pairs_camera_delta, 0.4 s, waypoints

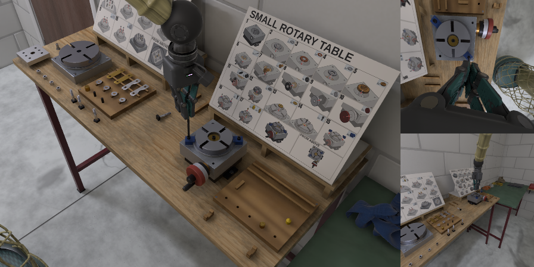R -38 -65 907, 0 70 71, -86 36 -35, 4. Base. Camera 1650, 0 -70 -71

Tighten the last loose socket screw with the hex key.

position x=-6 y=+5 z=-5 rotation rx=+0.1 ry=-22.6 rz=-23.1 grip=-4 | base forward=+0 left=+0 turn_left=+0.0
